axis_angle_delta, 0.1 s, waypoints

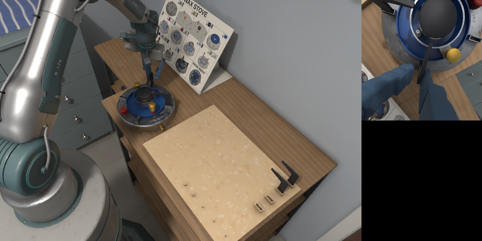R 569 245 106, -1 0 -100, -55 84 0, 16. Camera 70 -460 893, 43 45 -78, 72 -69 -1

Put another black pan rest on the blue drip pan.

position: -0.2 0.2 0.4; rotation: 0.16 0.98 0.10 0.2
